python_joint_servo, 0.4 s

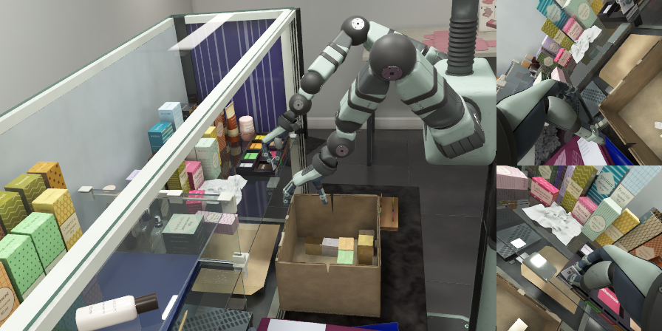R joints 121 10 43 93 30 4 -3, 581 -16 354, -5 25 -97, 100 5 -3, 0, tips 12 32 105, 17 44 105, 4 43 105, -10 40 102. L joints 153 27 14 138 26 21 -9, 436 226 368, 1 0 -100, -100 -1 -1, 81, tips 13 10 103, 18 -89 104, 3 -89 105, -11 -90 102. Torso joints 823. Base. Camera 221 1354 1093, 27 -84 -46, -96 -25 -11
right.servo_j([2.119, 0.174, 0.759, 1.624, 0.516, 0.075, -0.047])
right.gripper.move(0.000)
right.move_thumb(0.012, 0.032, 0.105)
right.move_index(0.017, 0.044, 0.105)
right.move_middle(0.004, 0.043, 0.105)
right.move_ring(-0.010, 0.040, 0.102)
left.servo_j([2.662, 0.470, 0.237, 2.403, 0.451, 0.375, -0.156])
left.gripper.move(0.081)
left.move_thumb(0.013, 0.010, 0.103)
left.move_index(0.018, -0.089, 0.104)
left.move_middle(0.003, -0.089, 0.105)
left.move_ring(-0.011, -0.090, 0.102)
torso.move(0.823)
base.move(0.000, 0.000, 0.000)

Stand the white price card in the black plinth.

right.servo_j([2.112, 0.169, 0.757, 1.610, 0.513, 0.070, -0.051])
right.move_thumb(0.012, 0.039, 0.102)
right.move_index(0.017, 0.040, 0.103)
right.move_middle(0.004, 0.039, 0.103)
left.servo_j([2.661, 0.469, 0.237, 2.401, 0.451, 0.374, -0.155])
